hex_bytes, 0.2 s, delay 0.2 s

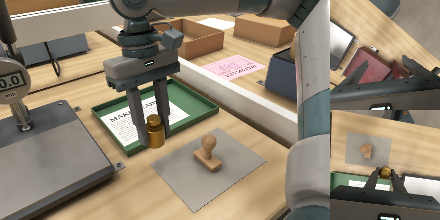R -33 326 386, 9 99 -14, -82 -1 -58, 41. L -465 165 38, 0 100 0, -17 0 -99, 128. Camera 409, -2 57 82, 100 3 0

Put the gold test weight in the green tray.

71D6F37E0800800800CD38007FF800800800800000
